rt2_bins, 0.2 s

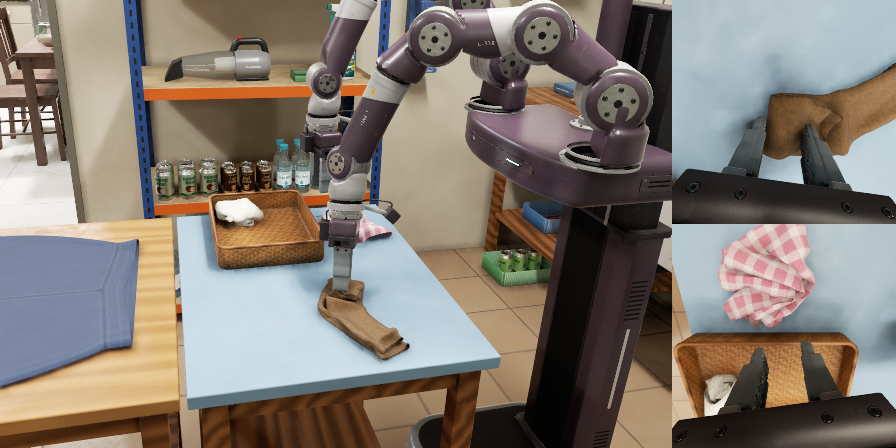R 451 -194 931, 0 0 -100, -18 98 0, 38. L 465 50 822, 8 24 -97, 36 90 26, 40. Base. Camera 756 1064 1398, -24 -89 -40, -97 25 3

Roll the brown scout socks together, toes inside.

0 128 128 128 128 128 128 152 129 131 127 130 128 128 174 128 128 128
